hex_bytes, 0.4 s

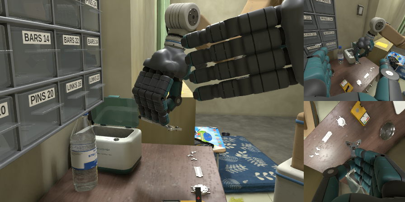R 17 175 683, -24 96 -13, -73 -27 -63, 0, tips 0 -10 179, 43 12 183, 14 12 183, -14 11 183, -43 11 183. L 146 19 464, -64 24 73, 73 -10 68, 156, tips 0 97 180, 43 -93 183, 14 -93 183, -14 -93 183, -43 -93 183. Camera 361, 0 20 98, 100 0 0

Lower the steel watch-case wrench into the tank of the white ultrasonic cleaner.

6799957E1860771493FFF8008008008008008008008008008008008008008008007FF7FC803800800800000800800800800800800800800800800800800800800800
